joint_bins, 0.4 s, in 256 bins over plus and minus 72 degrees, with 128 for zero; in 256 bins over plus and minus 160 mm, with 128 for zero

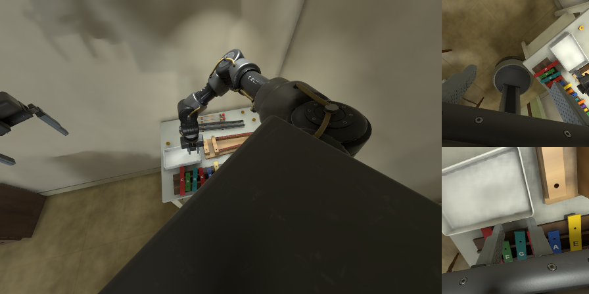R joints 77 35 -119 93 -50 -13 4, 488 -271 111, 5 5 -100, -62 -79 -7, 35. L joints 117 6 -109 71 -84 31 152, 590 102 503, 0 0 -100, 0 -100 0, 110. Torso joints 916. Base. Head -49 57. Camera 96 -53 818, 36 -41 -84, -75 -66 0

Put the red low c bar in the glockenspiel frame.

123 105 132 108 119 133 137 90 128 128 128 128 128 128 128 255 128 128 128 128 128 128
